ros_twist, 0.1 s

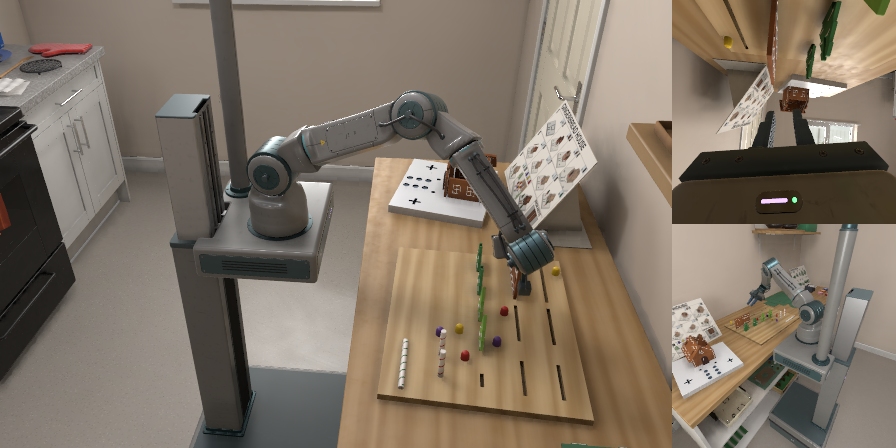R 619 -87 188, 3 88 -47, -98 -5 -17, 24. Base. Camera 359 -1272 984, -10 83 -55, 99 11 -1

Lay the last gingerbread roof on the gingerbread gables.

twist: {linear: {x: 0.028, y: -0.153, z: -0.066}, angular: {x: 0.17, y: 0.48, z: -0.23}}
gripper: {position: 0.024}
cmd_vel: {linear: {x: 0.000, y: 0.000}, angular: {z: 0.00}}
